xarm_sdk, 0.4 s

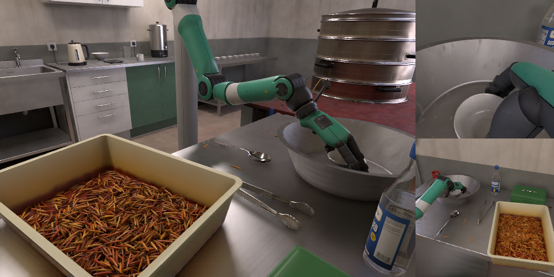R 654 513 39, -9 49 -87, 99 17 0, 118, tips 21 -11 153, 30 129 154, 6 127 155. Camera 1326 121 390, -92 0 -39, 0 100 1
arm.set_servo_cartesian([653.8, 513.2, 39.0, -180.0, -30.1, 99.9])
arm.set_gripper_position(845)
arm.move_thumb(21.1, -10.5, 152.8)
arm.move_index(30.2, 129.2, 153.8)
arm.move_middle(5.6, 127.3, 154.6)

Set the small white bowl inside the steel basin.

arm.set_servo_cartesian([655.1, 504.5, 68.1, -180.0, -30.1, 99.9])
arm.set_gripper_position(839)
arm.move_thumb(21.2, -10.2, 153.0)
arm.move_index(29.7, 127.5, 154.3)
arm.move_middle(5.7, 127.6, 154.6)
